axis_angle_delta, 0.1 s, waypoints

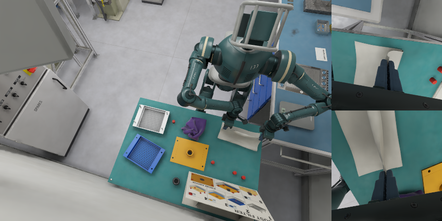R 354 31 81, 25 -2 -97, 97 -6 25, 2. L 368 259 81, 25 -2 -97, 97 -5 25, 2. Base. Camera 817 -179 1251, -37 -16 -91, -28 96 -5

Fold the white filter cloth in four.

right position: -3.9 0.3 -4.8; rotation: -0.29 -0.95 -0.09 0.5; gripper: 0.0
left position: -3.9 0.2 -4.5; rotation: -0.16 -0.99 -0.04 0.5; gripper: 0.0
base: 0.0 0.0 0.0
